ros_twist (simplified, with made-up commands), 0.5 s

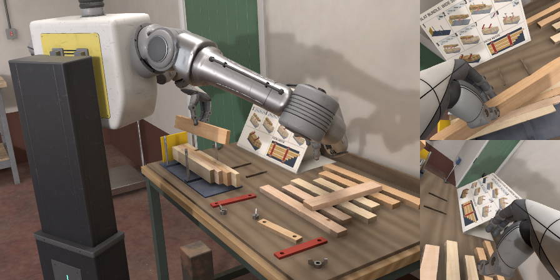R 505 -429 178, 35 17 -92, 77 51 38, 54, tips 13 16 134, 25 86 136, 7 86 136, -12 87 132. L 524 20 221, -27 -4 -96, -90 35 24, 12, tips 16 -37 134, 24 -66 135, 6 -65 135, -12 -64 131. Base. Camera -906 -996 716, 79 54 -31, 54 -84 -8

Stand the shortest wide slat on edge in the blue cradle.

right_twist: {linear: {x: 0.017, y: -0.199, z: -0.124}, angular: {x: -0.28, y: 0.63, z: 0.74}}
right_gripper: {position: 0.054}
right_thumb: {thumb_x: 0.000, thumb_y: 0.000, thumb_z: 0.000}
right_index: {index_x: 0.000, index_y: 0.000, index_z: 0.000}
right_middle: {middle_x: 0.000, middle_y: 0.000, middle_z: 0.000}
right_ring: {ring_x: 0.000, ring_y: 0.000, ring_z: 0.000}
left_twist: {linear: {x: -0.036, y: 0.133, z: -0.026}, angular: {x: -0.12, y: -0.41, z: -0.22}}
left_gripper: {position: 0.000}
left_thumb: {thumb_x: 0.000, thumb_y: 0.000, thumb_z: 0.000}
left_index: {index_x: 0.000, index_y: 0.000, index_z: 0.000}
left_middle: {middle_x: 0.000, middle_y: 0.000, middle_z: 0.000}
left_ring: {ring_x: 0.000, ring_y: 0.000, ring_z: 0.000}
cmd_vel: {linear: {x: 0.000, y: 0.000}, angular: {z: 0.000}}
